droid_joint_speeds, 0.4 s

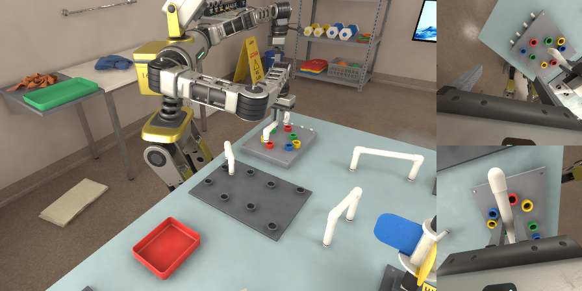R joints 82 19 -89 99 -98 90 17, 407 -22 130, 0 0 -100, -89 46 0, 19. L joints 100 53 -80 113 103 -104 62, 388 210 287, 0 0 -100, 0 -100 0, 110. Torso joints 417. Base. Camera 409 -1029 690, -20 81 -55, 98 21 -4

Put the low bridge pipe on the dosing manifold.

[-0.08, -0.48, -0.07, -0.55, -0.08, -0.08, -0.06, 1.00, 0.00, 0.00, 0.00, 0.00, 0.00, 0.00, 0.00, 0.00, 0.000, 0.000, 0.000, 0.000]
